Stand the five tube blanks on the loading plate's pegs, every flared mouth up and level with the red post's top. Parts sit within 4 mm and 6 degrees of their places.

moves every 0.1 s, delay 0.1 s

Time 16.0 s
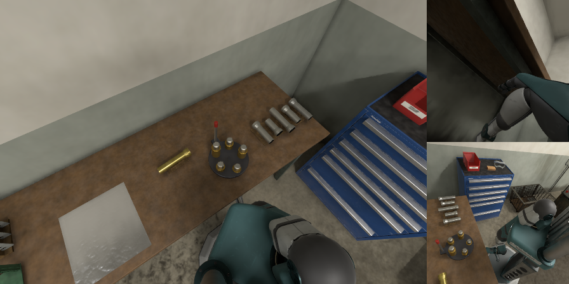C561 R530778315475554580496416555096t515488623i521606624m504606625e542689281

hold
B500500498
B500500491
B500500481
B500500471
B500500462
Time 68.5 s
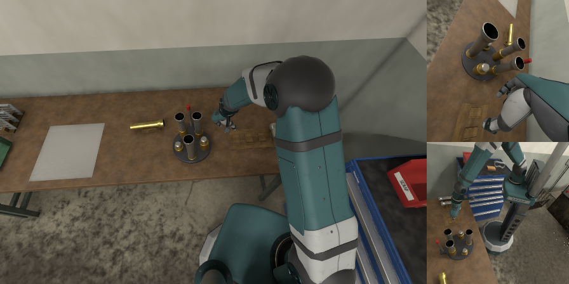C561 R519683375549587501422543545037t515511625i515583626m507543574e533557309

R551514521492490493500
R552515520491490494500
R553515519491490495500
R553516519491489496500
R552515519491489497500
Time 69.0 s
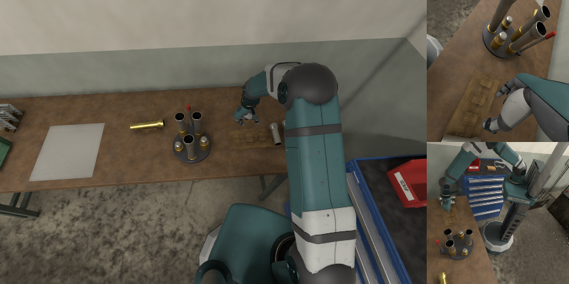C561 R546691386558581498421557522037t515511625i515583626m507543574e544570320

R551516519490489498500
R550516520491489499500
R550516521491489500500
R544513518492491501500
R532509512495493501500
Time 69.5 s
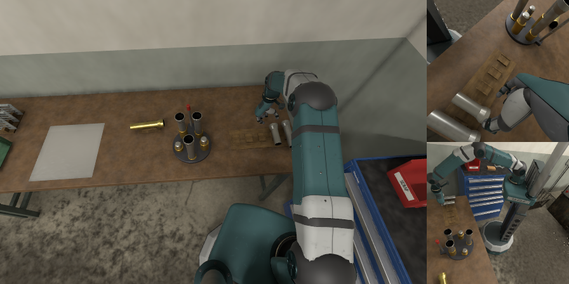C561 R572699396560580495420560496037t515511625i515583626m507543574e557592329

R519505507498496501500
R508502504
R502500502500500500500
hold
R499500500
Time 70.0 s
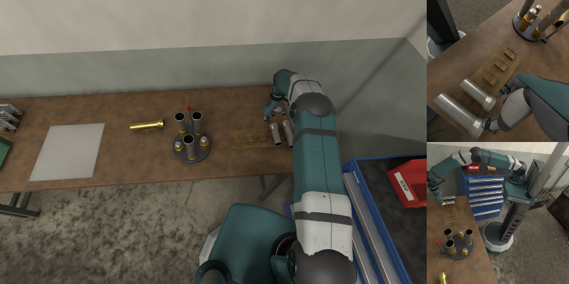C561 R577700398559580495420559492037t515511625i515583626m507543574e560598330

hold
hold
hold
R499504500
R498510500
R496520500
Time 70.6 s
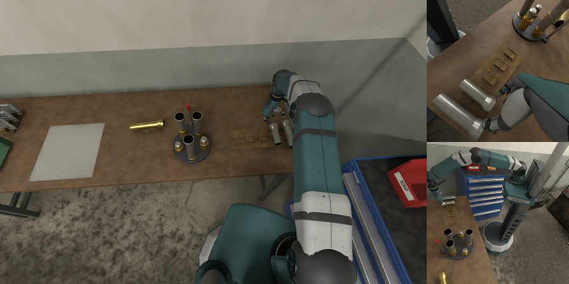C561 R576702398559580495420559492037t515511625i515583626m507543574e560599330

R496527500500499500500
R498528500
R501525500
R504520500500501500500
R507516500t500504500i500496500
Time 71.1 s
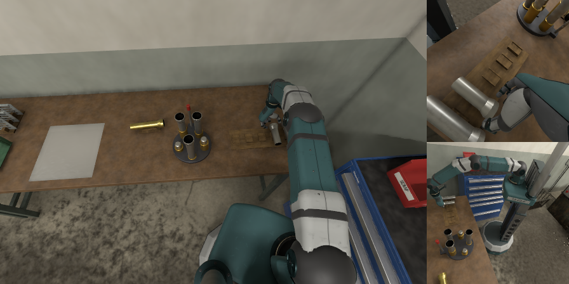C561 R576715398559580495420559492037t515511625i515583626m507543574e560611331

R507511501501501500500
R505507501501501500500t500504500
R502503500t500504500i500495500
R501501500t500504500i500495500
Rt500504500i500494500
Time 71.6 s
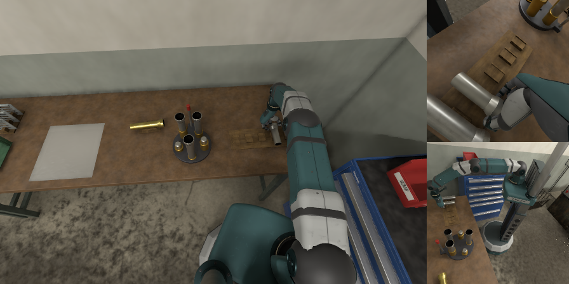C561 R578718398559580495420559493029t515516625i515577626m507543574e561615331

R500499500t500504500i500500499
Rt500503499i500495499
Rt500508499i500490498m500500497
Rt500512498i501484497
Rt501512498m500500497
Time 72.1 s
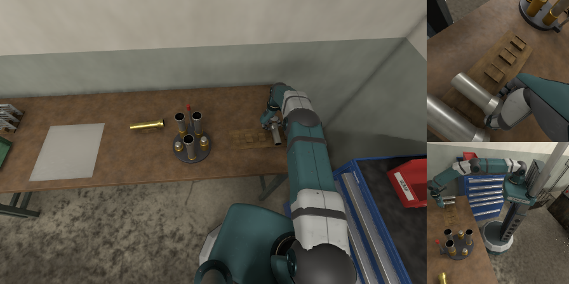C561 R578718398559580495420559493026t515518624i515574625m507543572e561615331

Rt501514498m500500497
R498497499m500500497
R496494498500499500500m500500497
R491488495m500500497
R486481492500498500500
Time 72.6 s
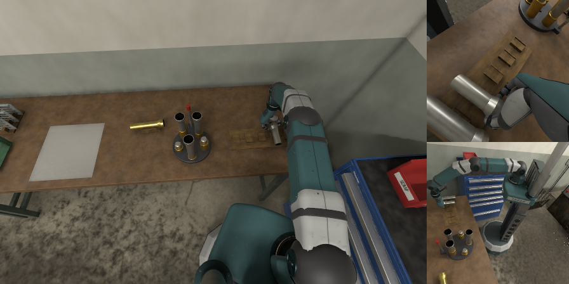C561 R576716397559580495420559493026t515518625i515574625m507544568e560610331

R482475486500497500500m500500497
R481472480499497500500
R482470474500498500500t500514498i502486498m500500497
R484468472501500500500
R489465476503505499500
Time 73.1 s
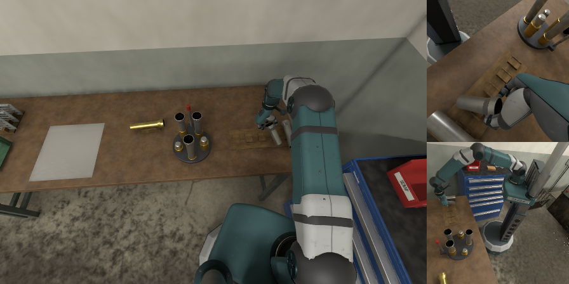C561 R567702387560580499420559491026t515519625i515574625m507544564e555585327

R492463482504510499500m500501499
R493463486505513499500
R493466488506514500500
R489474491507514500500
R485482495508514501500
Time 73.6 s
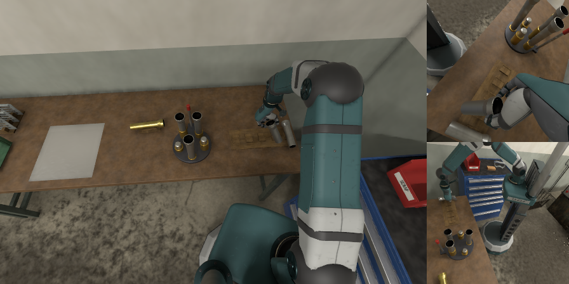C561 R563684380560580495421560514026t515519625i515574626m507545563e553564317

R481489497508514501500
R479492497508514502500
R478494496508513503500
R478494497509513503500
R478495498509513504500
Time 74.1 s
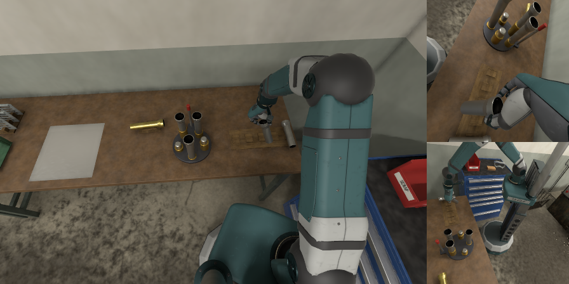C561 R552680378555583493426552542026t515519625i515574626m507545563e548557311

R479495498508513505500
R479494497508513505500
R479495496508513506500
R479495496508513506500
R479495496508513507500
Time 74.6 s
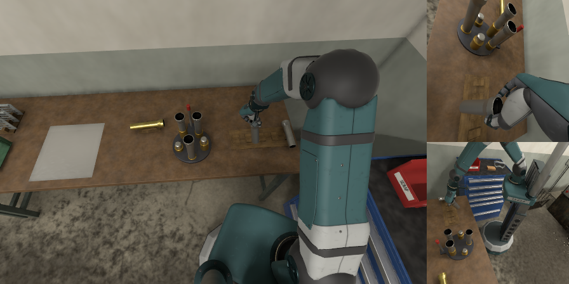C561 R540678376545589494435537566026t515519625i515574626m507545563e544552307

R478494497508513508500
R477495497508513509500
R477495497508512510500
R476494497508512510500
R478495496508512511500
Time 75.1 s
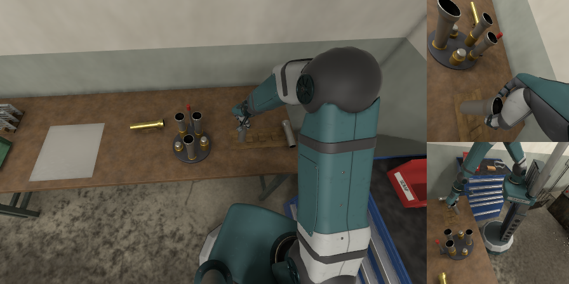C561 R528676375529596499448516584026t515518625i515574626m507545563e540548302

R479495496507511511500
R482496496505508509500
R485497497504506507500
R490498498503504505500
R495499499501503503500
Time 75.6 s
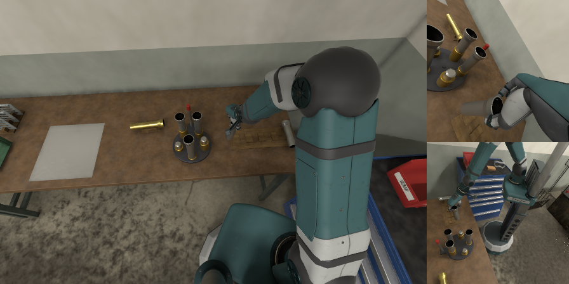C561 R520674374514599505459501591026t515518625i515574626m507545563e538547300

R498499499
R499499500500500501500
hold
hold
R498499498501499500500
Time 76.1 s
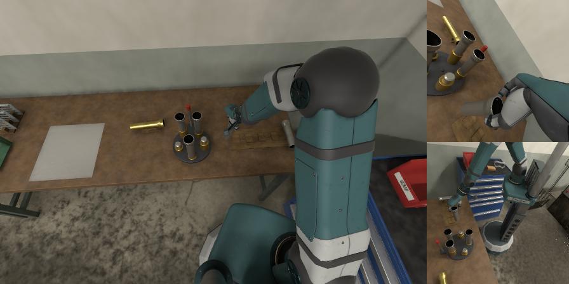C561 R519674374513599505460501592026t515518625i515574626m507545563e538547300

R495498497502497500500
R490497495504495499500
R485496494506493499500
R480495491508491499500
R476494489510489498500
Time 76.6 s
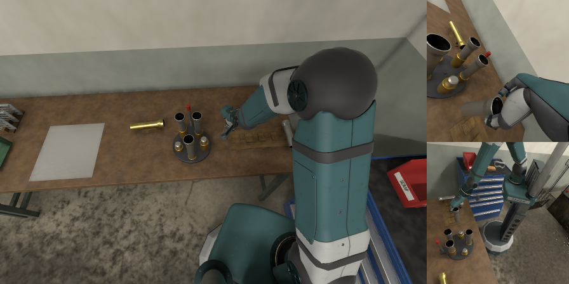C561 R513673371514598515451493587026t515518625i515574626m507545563e535546298

R473494487510488498500
R471494487511488498500
R471495488511488498500
R473497488510489498500
R477499489508491499500
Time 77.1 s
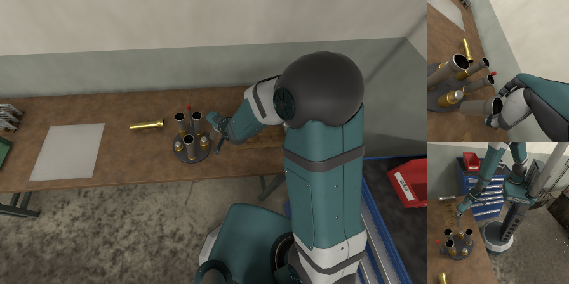C561 R499670366512593536433480572026t515518625i515574626m507545563e529545296

R480500491506493500500
R485501494503495500500
R491502496501497500500
R495501498
hold
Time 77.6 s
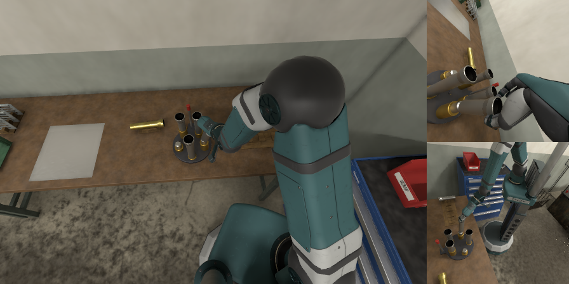C561 R493671363509590542428477565026t515518625i515574626m507545563e526547296

hold
hold
hold
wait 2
R501501500
R501503500501500500500
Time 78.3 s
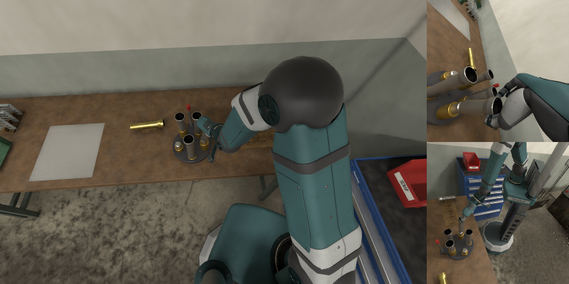C561 R492671363509590542428477565026t515518625i515574626m507545563e526547296

R502506501
R502507501
R500506502
R498504503t502513497
R496503504499499499500
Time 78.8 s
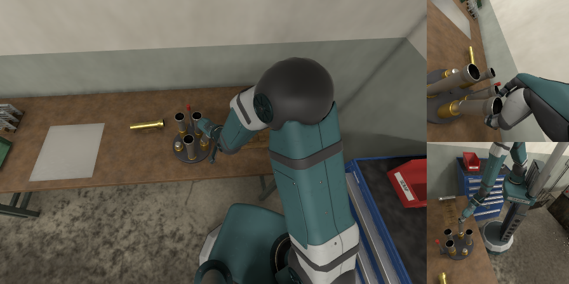C561 R492674365509590543428476565026t515518625i515574626m507545563e524549299

R494503505498499498500
R492504506496497495500
R489504507493495492500
R488506507492494490500
R488507506492493490500
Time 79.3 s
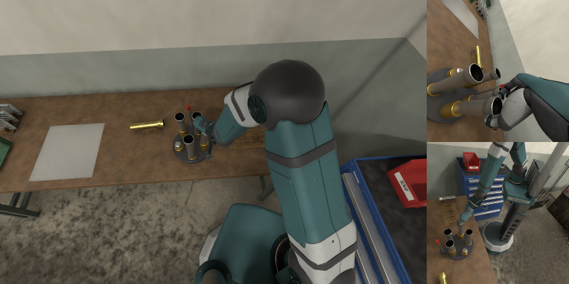C561 R488677368517592535422490562026t516518624i515574626m507545563e523551299

R491510504494494492500
R494510502496496495500
R497508500
R499505500
hold
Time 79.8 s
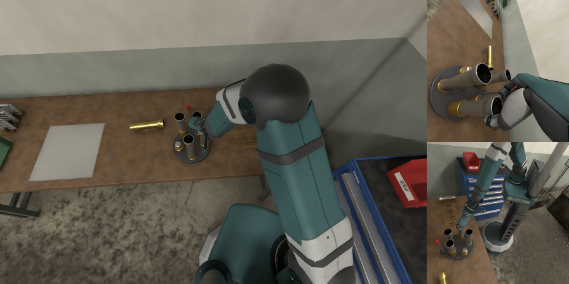C561 R486682369522593531418501557026t516518624i515574626m507545563e520554302

hold
hold
Rt499514498
R500500500t500511498i501490498
R500499500t500504500i500497500
R500496500t501499500i500501500
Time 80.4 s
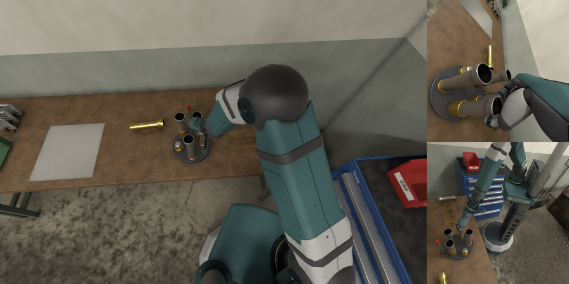C561 R486682369522593531418501557027t515518624i515574626m507545563e520554302

R500486500t501497500i500503500
R502477500t500495500i500505500
R509474502499499497500t499492500i500509500m500499505
R519478506498498494500t499496500i500506500m500500506
R533489512498498490500m500500507
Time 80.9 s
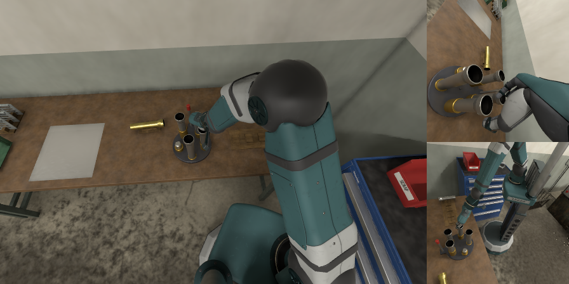C561 R489672370526592530417505556038t515510624i515583626m507544567e524548297

R546501515497497488500m500500506
R552510516495496486500m500499505
R553515517494495486500
R553516518494495487500
R553517518494495488500
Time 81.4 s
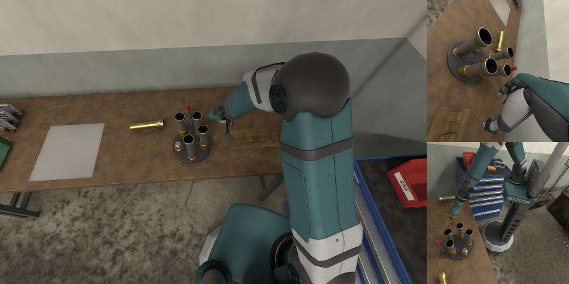C561 R515677378544586525417528548037t515511624i515583626m507543573e533551304

R554516517493494489500m500500501
R554516516492494490500
R554516516492494491500
R554517516492493492500
R554516517491493493500
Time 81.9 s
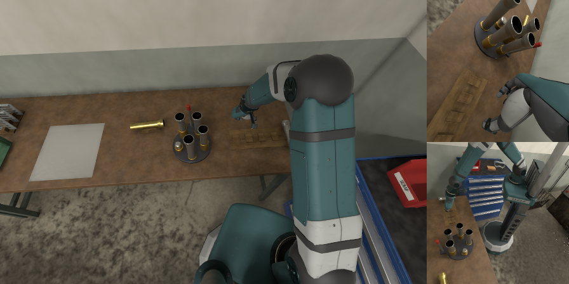C561 R542685386556580520419549533037t515511624i515583626m507543574e543560314

R555516517491493494500
R555515517491492494500
R556515517491492495500
R555515516490492496500
R554516515490491498500
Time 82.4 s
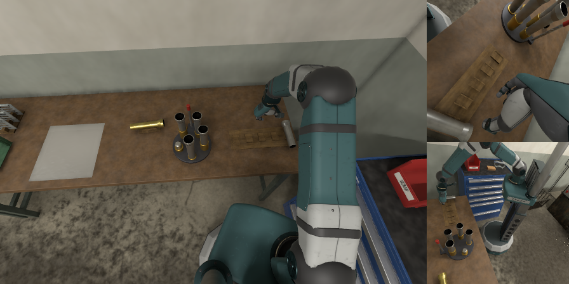C561 R571693395561578514421560512037t515511624i515583626m507543574e556575323

R552515515491491498500
R549514515492492499500
R539511512494494500500
R528507509496496500500
R515503505498498500500
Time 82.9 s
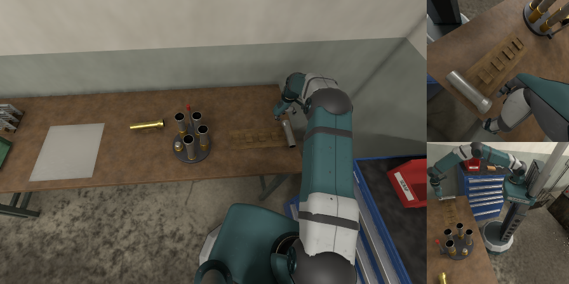C561 R593700402561579511421561493037t515511624i515583626m507543574e567594328

hold
hold
hold
hold
R499504500
R497510500
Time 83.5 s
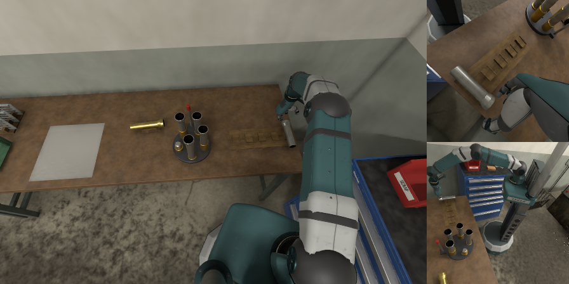C561 R594700403561579511421561493037t515511624i515583626m507543574e568596328

R495520501500499500500
R495527501
R497529500
R500525500
R504520500
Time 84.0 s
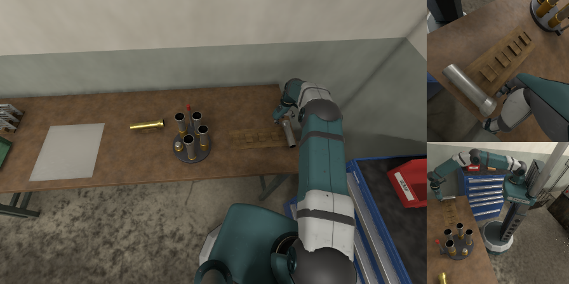C561 R592712403560579511421561492037t515511624i515583626m507543574e568607329

R507516501501501500500t500505500i500496500
R507511501
R505506501500501500500t500505500i500496500
R503503500t500504500i500495500
Rt500503500i500495500
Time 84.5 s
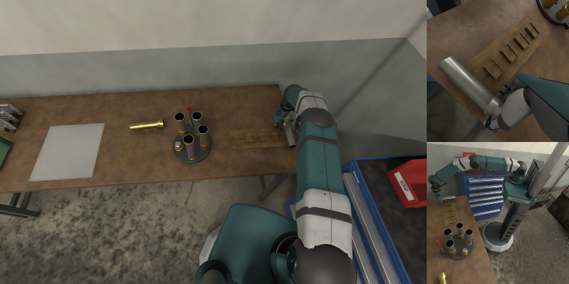C561 R595718403561579511421561493030t515515624i515578626m507543574e569613329

Rt500503500i500494500
R500499500t500499500i500498500
Rt500505500i500493499m500500499
Rt501512498i502488497m500500497
Rt501517497i502484496
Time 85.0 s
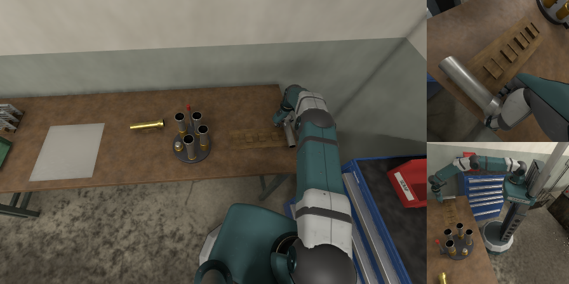C561 R595718403561579511421561493027t515517625i515575626m507543574e569613329

Rm500500497
R499499500t501517497i502484497m500500497
R498498500m500500497
R496495499m500500497
R492488497500499500500i501484497m500500497
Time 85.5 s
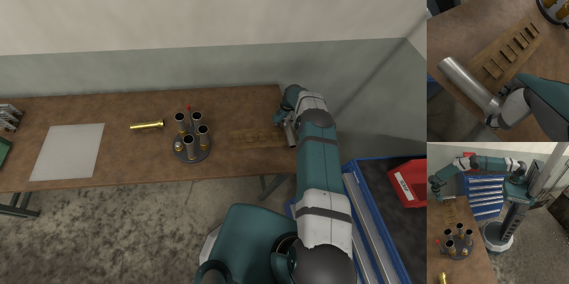C561 R594718403561579511421561493025t515518624i516574625m507543569e569612329

R487481494500498500500
R482474489500497500500m500500497
R478470484500496500500
R478468478500497500500
R479468474500497500500m500501498
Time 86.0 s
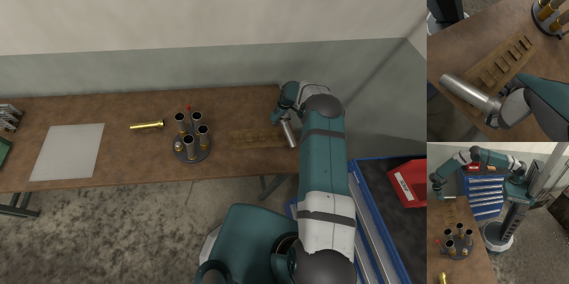C561 R586706398560579514422562490025t516519624i515574625m507543565e564590327

R481469471
R484469470500501500500
R489464473502506500500
R492458477504510500500
R491455481505512501500
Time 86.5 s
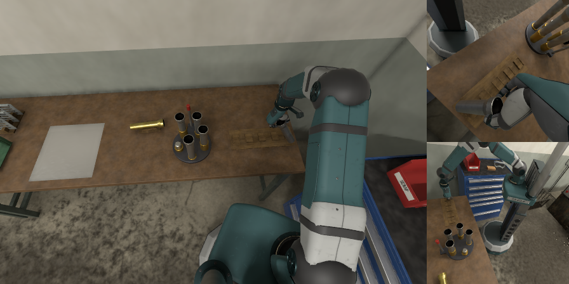C561 R578689383561578515422562494026t516519624i515574625m507544563e560565317

R486457485506513501500
R476462490507513502500t499515497i502483497m500501499
R466467493507512503500
R459471494508510503500
R455475495508509504500
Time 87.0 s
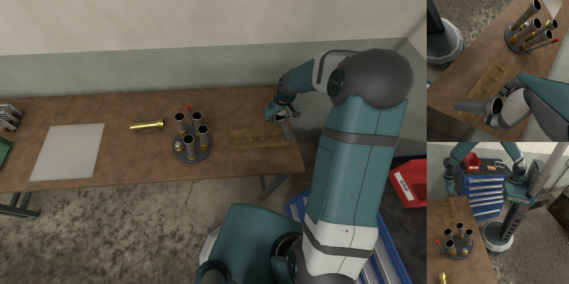C561 R566669377561578512421558519026t515519624i515574626m507545563e553548303

R453476495508509505500
R452476496508509506500
R452476496507508507500
R453476495507508507500
R452476495507508508500
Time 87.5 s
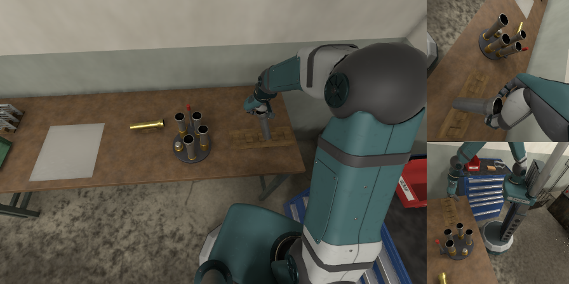C561 R541657375555582514420546540026t515519624i515574626m507545562e544540292

R451477495507508509500
R450476495507508510500
R449476495506508511500
R449474494506508512500
R448474494505508513500
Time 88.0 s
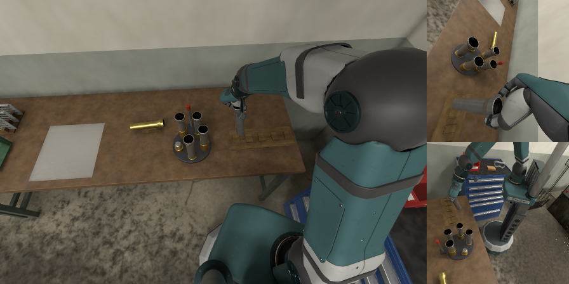C561 R516645372541589518421526556026t515519624i515574626m507545562e539535282

R449476493504507513500
R452478494504506513500
R459481495503505512500
R467484496502504510500
R478489497501503507500
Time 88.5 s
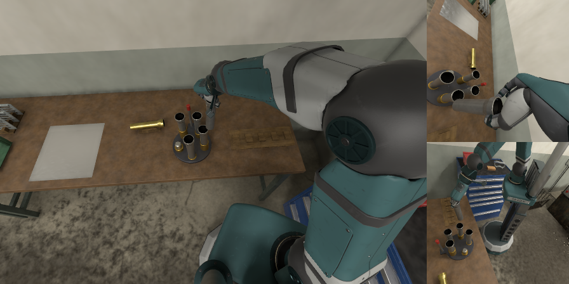C561 R492634370523595520425504566026t515519624i515574626m507545562e536533276

R487494498500502504500
R494497499500501502500
hold
hold
hold
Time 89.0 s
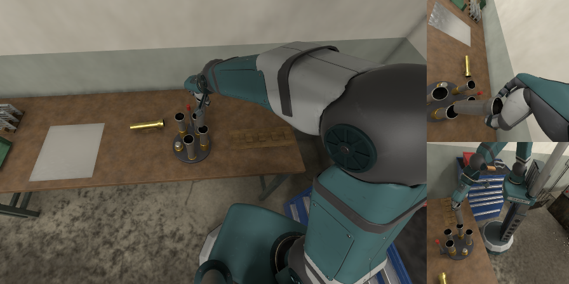C561 R487632369519596520427500568026t515519624i515574626m507545562e535533275

R497500499500498499500
R494501499500497499500
R488503499501494497500
R483504499501491496500
R477505499502488494500
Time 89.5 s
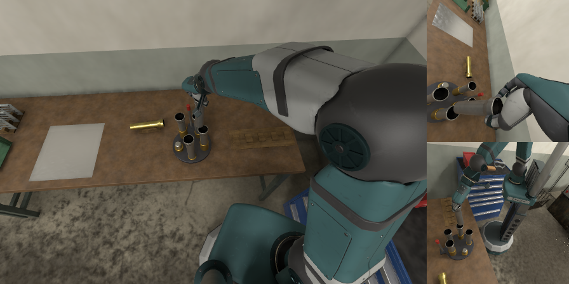C561 R483633369520595522422502563026t515519624i515574626m507545562e533534277

R472506499502486493500
R469507498502484493500
R468508497503484493500
R468509497503483493500
R467510497503483492500
